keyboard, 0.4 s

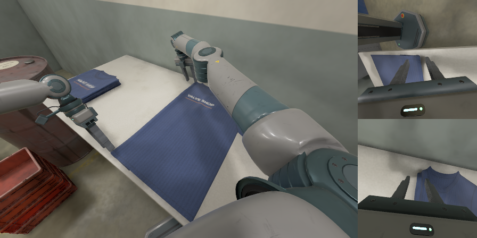R 87 481 809, 34 94 8, 80 -24 -55, 52. L -286 469 286, 38 89 -26, -73 46 50, 56. Base. Head -28 47. Camera 1343, 0 73 68, 100 0 0

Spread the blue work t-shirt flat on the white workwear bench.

R> a11 r43 s15 e1 j6 z4 L> d1 r39 i6 j9
